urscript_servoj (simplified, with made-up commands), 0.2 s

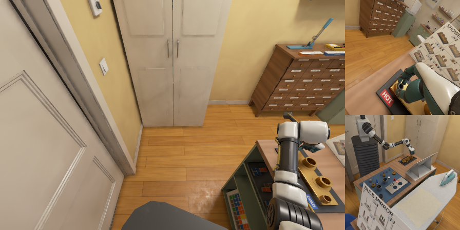R joints 36 11 68 -17 -77 47, 598 -396 65, 2 2 -100, 63 -77 0, 17, tips 16 30 125, 24 61 125, 6 63 125, -10 43 56, -22 42 51. Torso joints 405. Base. Head 20 45. Camera 73 24 649, 65 24 -72, 34 -94 -1
servoj([0.6298, 0.1883, 1.1926, -0.2935, -1.3501, 0.8171])
rq_move(210)
set_thumb([0.016, 0.030, 0.125])
set_index([0.024, 0.061, 0.125])
set_middle([0.006, 0.063, 0.125])
set_ring([-0.010, 0.043, 0.056])
set_little([-0.022, 0.042, 0.051])
set_torso([0.405])
set_base([0.000, 0.000, 0.0000])
set_head([0.3503, 0.7892])

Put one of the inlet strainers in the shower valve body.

servoj([0.6432, 0.1924, 1.2321, -0.2871, -1.3992, 0.7983])
rq_move(164)
set_thumb([0.016, 0.023, 0.124])
set_index([0.024, 0.070, 0.125])
set_middle([0.006, 0.072, 0.125])
set_ring([-0.010, 0.041, 0.059])
set_little([-0.021, 0.040, 0.055])
set_base([0.000, 0.000, 0.0003])
